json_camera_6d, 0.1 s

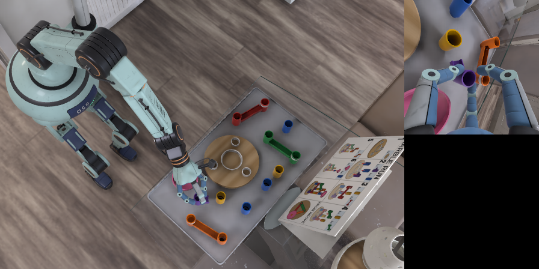R -9 213 1463, 37 83 42, -54 56 -63, 30, tips 0 -24 146, 17 10 145, -21 13 147. Camera 2277, 1 -39 -92
{"arm": {"position": [-0.009, 0.213, 1.463], "rotation": [0.754, -0.010, -0.657, -0.540, 0.561, -0.628], "gripper": 0.030, "thumb": [0.000, -0.024, 0.146], "index": [0.017, 0.010, 0.145], "middle": [-0.021, 0.013, 0.147]}}

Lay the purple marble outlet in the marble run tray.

{"arm": {"position": [-0.011, 0.224, 1.476], "rotation": [0.744, -0.002, -0.668, -0.559, 0.546, -0.624], "gripper": 0.015, "thumb": [0.000, -0.021, 0.145], "index": [0.017, 0.010, 0.145], "middle": [-0.018, 0.007, 0.145]}}
